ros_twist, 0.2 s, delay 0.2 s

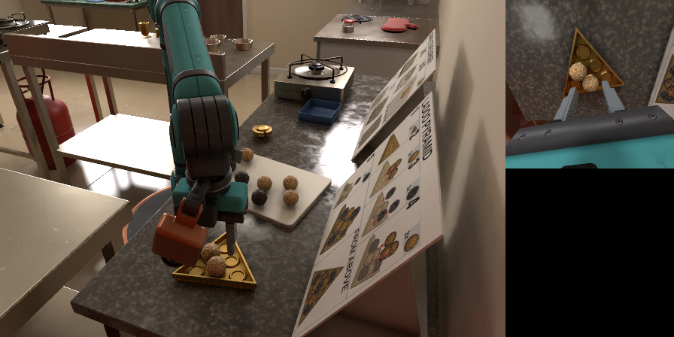R 655 -6 70, 0 0 -100, 41 91 0, 45. Camera 1147 -57 528, -82 20 -53, 25 97 -2

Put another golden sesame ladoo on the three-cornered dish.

twist: {linear: {x: -0.164, y: 0.065, z: 0.017}, angular: {x: 0.00, y: 0.00, z: -0.40}}
gripper: {position: 0.049}
